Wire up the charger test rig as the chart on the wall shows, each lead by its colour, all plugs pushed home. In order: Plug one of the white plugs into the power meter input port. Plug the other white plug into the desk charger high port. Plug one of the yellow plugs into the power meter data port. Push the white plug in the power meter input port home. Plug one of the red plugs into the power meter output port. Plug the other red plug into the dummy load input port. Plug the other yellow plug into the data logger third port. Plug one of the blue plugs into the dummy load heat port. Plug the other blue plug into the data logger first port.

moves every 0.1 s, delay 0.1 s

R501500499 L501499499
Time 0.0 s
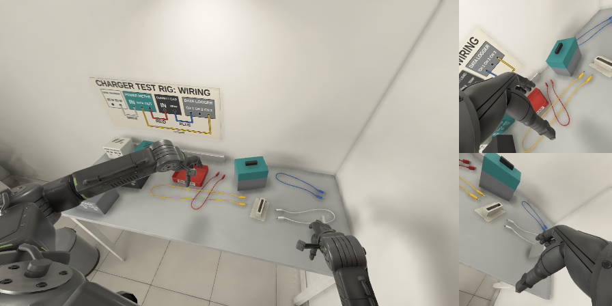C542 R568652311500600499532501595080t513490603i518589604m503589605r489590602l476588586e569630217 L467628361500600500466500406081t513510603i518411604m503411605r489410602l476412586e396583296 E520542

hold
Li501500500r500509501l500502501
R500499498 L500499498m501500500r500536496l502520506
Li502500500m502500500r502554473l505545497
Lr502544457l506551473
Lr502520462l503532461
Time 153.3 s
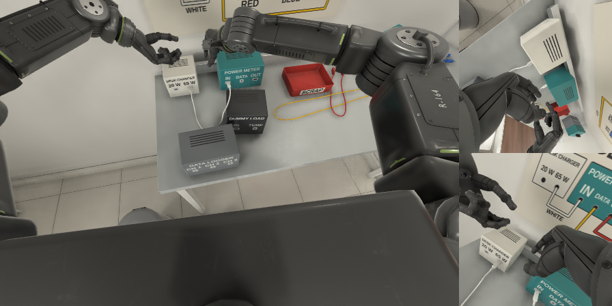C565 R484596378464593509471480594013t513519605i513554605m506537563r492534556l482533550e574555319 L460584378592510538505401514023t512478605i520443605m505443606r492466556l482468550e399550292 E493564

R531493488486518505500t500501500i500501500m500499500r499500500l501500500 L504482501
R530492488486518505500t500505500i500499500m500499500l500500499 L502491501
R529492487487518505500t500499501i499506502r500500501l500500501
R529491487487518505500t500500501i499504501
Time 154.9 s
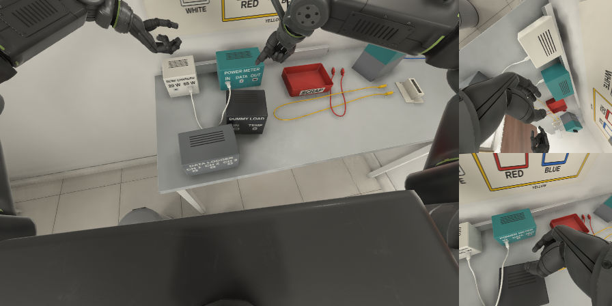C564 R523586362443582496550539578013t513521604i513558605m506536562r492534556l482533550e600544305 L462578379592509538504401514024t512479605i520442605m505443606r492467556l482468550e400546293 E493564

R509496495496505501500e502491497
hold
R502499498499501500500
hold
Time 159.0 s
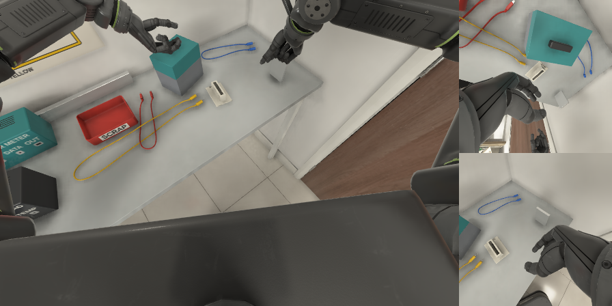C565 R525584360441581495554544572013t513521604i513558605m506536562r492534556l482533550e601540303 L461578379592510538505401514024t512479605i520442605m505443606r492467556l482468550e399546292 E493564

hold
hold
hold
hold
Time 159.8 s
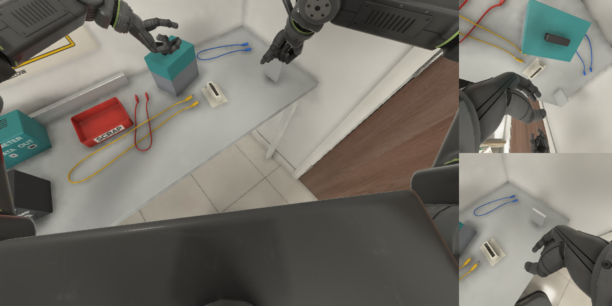C565 R526584360441581496554543572013t513521604i513558605m506536562r492534556l482533550e601540303 L462578379592509538504401514024t512479605i520442605m505443606r492467556l482468550e400546293 E493564

Lt500501500i500499500
Lt500505501i499494501m500503497
Lt500514502i498484502m499515486
Lt500524500i495475500m499520472
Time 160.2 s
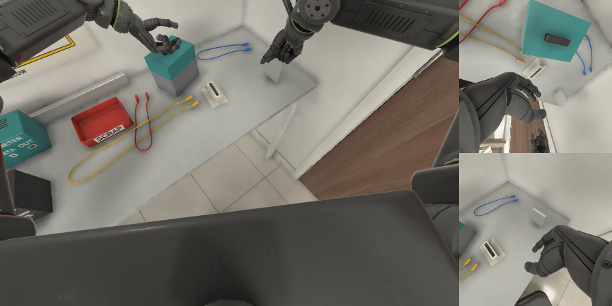C564 R526584360441581496554543572013t513521604i513558605m506536562r492534556l482533550e602540303 L462578379592509538504401514025t512480605i520441606m505443605r492467556l482468550e400546293 E493564

Lt500526498i494476497m500516464
Lm501506473
Lt501510498
Lm501499495
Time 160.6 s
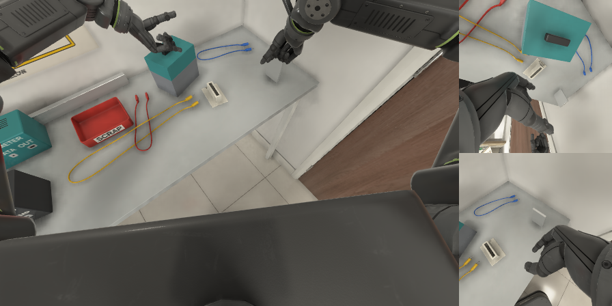C565 R526584360441581496554543572013t513521604i513558605m506536562r492534556l482533550e602540303 L462578379592509538504401514055t512507604i514415605m505464568r492467556l482468550e400546293 E493564

Lm500500498
hold
L500500498501501502500t500499500
L500502498502502504500t500498501i500499500
L500506497503505508500
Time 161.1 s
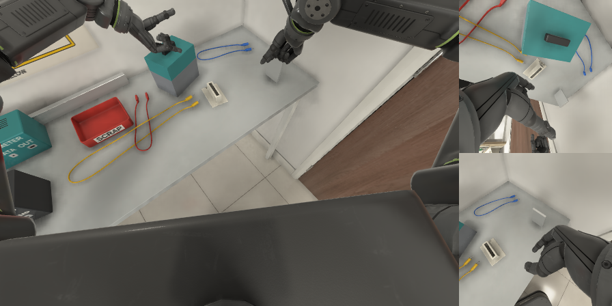C565 R526584360441581496554543572013t513521604i513558605m506536562r492534556l482533550e602540303 L462578379592510538505401513059t513510603i513414605m505463563r492467556l482468550e400546293 E493564

L500510496504507511500t500497501i500501500
L500514495505509515500
L500515495507510517500t500495501i500504501
L500516494507511519500t500494501i500505501
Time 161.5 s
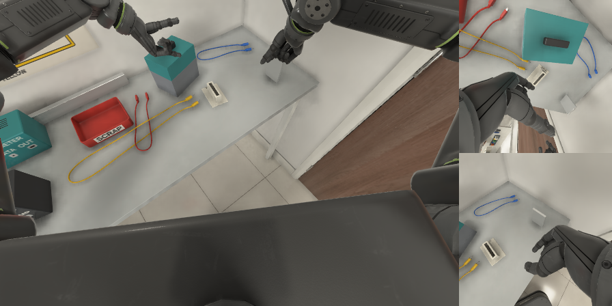C565 R526584360441581496554543572013t513521604i513558605m506536562r492534556l482533550e602540303 L462583378593523529522403506054t513506605i513416605m505463563r492467556l482468550e402545294 E493564

L501517493507512520500t500487502i500513502m500500498r500500498l500499499
L501517493507512520500t500498499i500502498m501500500r500499500l500500501
L501517494507512519500t500497500i500503500m500500499l501500500
L501517494507511519500t500486500i500513500m500500498r500500499l501500499
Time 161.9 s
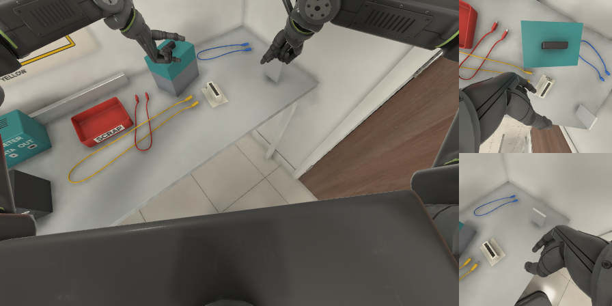C565 R526584360441581496554543572013t513521604i513558605m506536562r492534556l482533550e602540303 L462590376589542519544410494043t513499605i513423605m506464562r492466555l482468550e404543295 E493564

L501516495507511519500t500502497i500501494m500500501r500501500l501500500
L501516495508511520500t500502493l500500501e511489506
L501516495508512520500i499493493m500500502r500500501
L501517494507512519500t499500493i499500493
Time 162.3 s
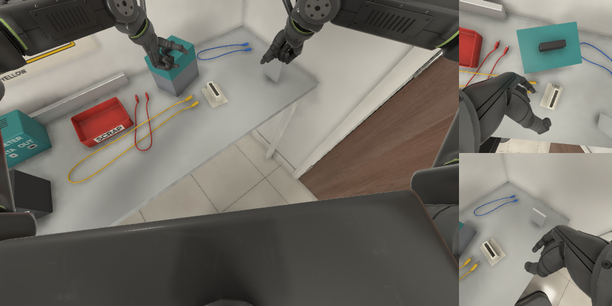C565 R526584360441581496554543572013t513521604i513558605m506536562r492534556l482533550e602540303 L462595374581557513559421481039t513496601i513426600m506464562r492467555l482467550e406541296 E493564

L502517494507511519500t500496493i500503494
L502517494507511519500t499495493i500504494
L503517494507511519500t500494499i501505500m500500499r500500499l500500499
L502517493507512519500t500499498i500502498m499500500r500499500l500499500
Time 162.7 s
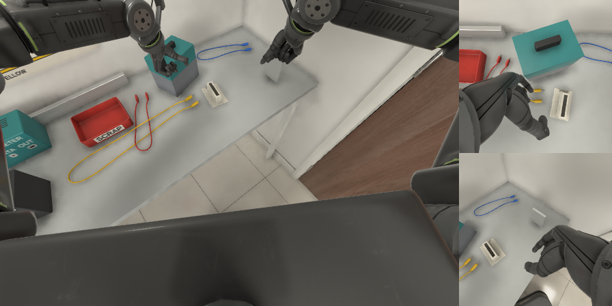C565 R526584360441581496554543572013t513521604i513558605m506536562r492534556l482533550e602540303 L462602373568573508571438466033t513492593i513430593m505463563r492466556l482467550e409538298 E493564

L502516494507512520500t500496497i500504498m499500500r500499500l501500500
L501516494508512520500t500498497i500502498m500500501r500500501l500500501
L501516494508511519500t500496498i500503499m501500500e517492507
L502517494508511519500t501495500i501504500e518494507
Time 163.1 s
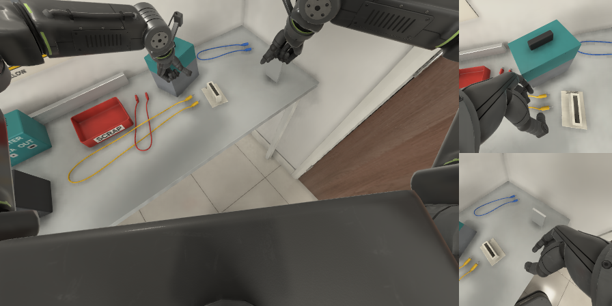C565 R526584360441581496554543572013t513521604i513558605m506536562r492534556l482533550e602540303 L462609371548587507577462450027t513488591i513434591m505464563r492466556l482467550e414535300 E493564

L503517494507511519500t501495499i501505499m500500499r500500499l500500499e519498508
L502517494507511519500t500499500i500502500e514506507
L501518495507511519500t500498500i500504500e514511508
L500520496507511518500e512514507
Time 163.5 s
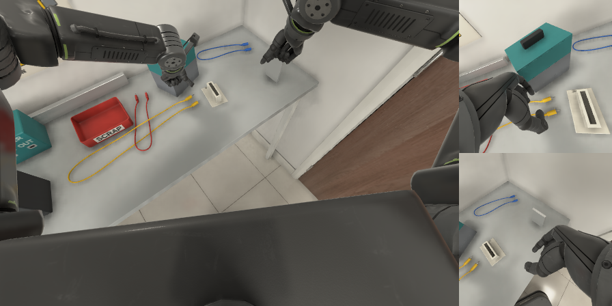C565 R526584360441581496554543572013t513521604i513558605m506536562r492534556l482533550e601540303 L462615369529595509576483437021t513484590i514438591m505463562r492466555l482467550e419535302 E493564

L499523497506509515500t501497500i501504500m500500501e511518507
L497528500504507511500t500497500i500502500e506525505
L495531503503504508500t500497499i500503499m500499500e503534504
L493532506t500491498i501509497m500500498r500500498l501500498e503534504
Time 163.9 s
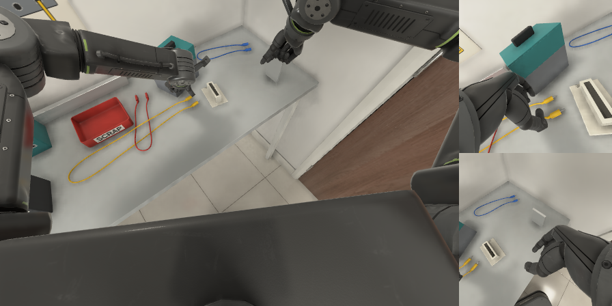C564 R526584360441581496554543572013t513521604i513558605m506536562r492534556l482533550e601540303 L462623369516598512571497430016t514481590i514442591m505464563r492466555l482467550e421540304 E493564

L492529507t500499500i500501500m500500499r500500501l501500500e504528502
L493522505t501496499i501504499m500500499r500500499e505518502
L495515503t500503501i499495502m500500501r500500501
Lt500502501l500500501
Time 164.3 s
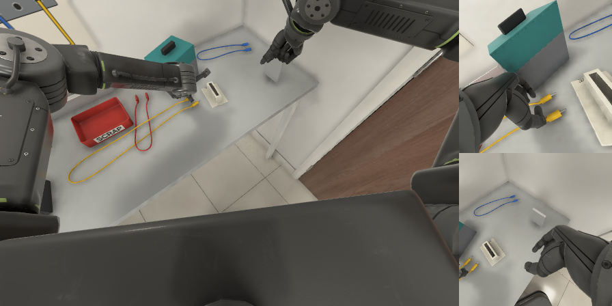C565 R526584360441581496554543572013t513521604i513558605m506536562r492534556l482533550e602540303 L459632372513598513571500429009t514477589i515446590m505463561r492466555l483467549e422549305 E493564

hold
L499500499
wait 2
L499500500
L499502502500501500500
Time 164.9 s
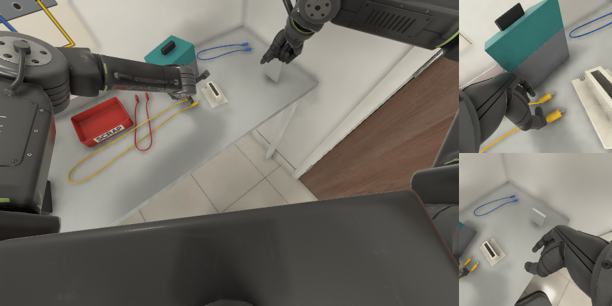C565 R526584360441581496554543572013t513521604i513558605m506536562r492534556l482533550e602540303 L459634372513598513571500430014t514479591i514442592m505463562r492466555l482467550e423551305 E493564

L498504506
L497508510
L496511512
L496513510
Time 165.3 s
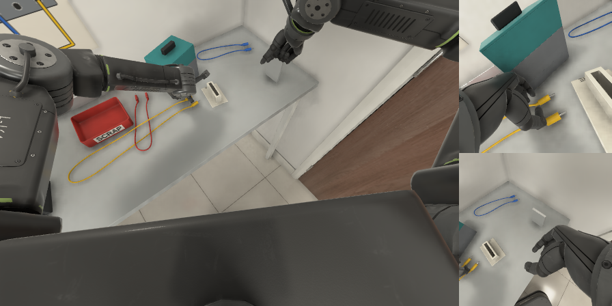C564 R526584360441581496554543572013t513521604i513558605m506536562r492534556l482533550e601540303 L459635375513598513570500429013t514479591i514443591m505463562r492466555l482467550e424553306 E493564

L496514506
L495513504i499496500e501515498
L494510502500500499500i499495500e498515498
Li499494501e497510498
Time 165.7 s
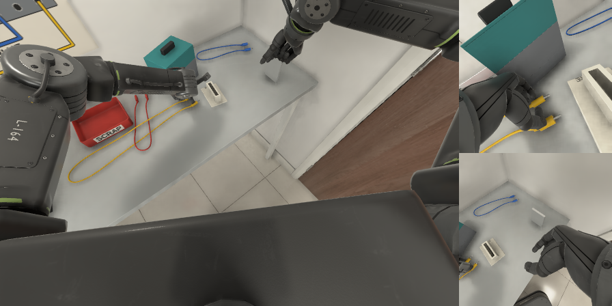C564 R525584361441581496554543572013t513521604i513558605m506536562r492534556l482533550e600540304 L459639377513598514570501428012t514479591i515446591m505463562r492466555l482467550e425557306 E493564

Li499493501
Li499492501
Li499492500
Li499491500
